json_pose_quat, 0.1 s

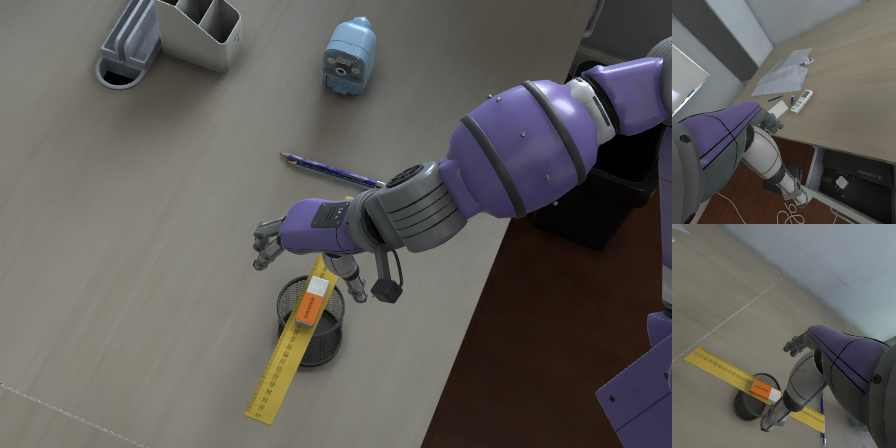R 398 -493 185, 3 3 -100, 71 -71 0, 96, tips 15 -12 123, 24 106 124, 6 107 125, -10 40 66. L 480 -9 269, 0 0 -100, -100 0 0, 96, tips 15 12 123, 21 -106 124, 4 -106 125, -13 -107 122. Camera 616 14 1318, -21 -43 -88, -93 38 3
{"right": {"position": [0.398, -0.493, 0.185], "rotation": [0.007, -0.924, -0.383, -0.019], "gripper": 0.096, "thumb": [0.015, -0.012, 0.123], "index": [0.024, 0.106, 0.124], "middle": [0.006, 0.107, 0.125], "ring": [-0.010, 0.040, 0.066]}, "left": {"position": [0.480, -0.009, 0.269], "rotation": [0.000, 0.708, -0.707, 0.000], "gripper": 0.096, "thumb": [0.015, 0.012, 0.123], "index": [0.021, -0.106, 0.124], "middle": [0.004, -0.106, 0.125], "ring": [-0.013, -0.107, 0.122]}}

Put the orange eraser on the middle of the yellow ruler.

{"right": {"position": [0.398, -0.494, 0.208], "ring": [-0.010, 0.040, 0.065]}}
